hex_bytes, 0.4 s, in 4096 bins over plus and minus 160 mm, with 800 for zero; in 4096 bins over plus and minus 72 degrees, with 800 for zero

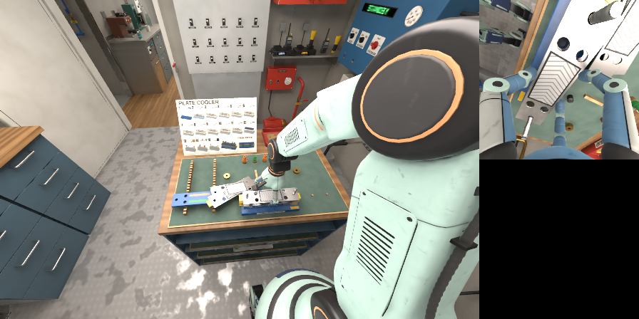R 125 591 337, -1 100 -1, -8 1 100, 69, tips 0 -47 147, 35 21 147, -34 22 146. Base. Head -5 49. Camera 680, 0 75 66, 100 0 0

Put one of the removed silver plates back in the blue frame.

7FE8028858008008009D7800800800800800800800800800800800800800800
